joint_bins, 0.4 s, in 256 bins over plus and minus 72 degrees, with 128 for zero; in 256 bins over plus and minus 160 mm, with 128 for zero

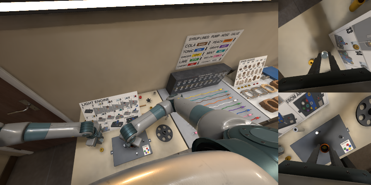R joints 48 18 -101 126 -136 95 -29, 283 -14 70, -1 0 -100, -65 -76 1, 39. L joints 66 42 -119 119 -132 63 -18, 388 211 19, 0 0 -100, 94 -35 0, 30. Torso joints 939. Base. Camera 130 -20 810, 62 -18 -76, -28 -96 0

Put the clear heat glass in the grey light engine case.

128 128 128 128 128 128 128 58 128 128 128 128 128 128 128 46 128 128 128 128
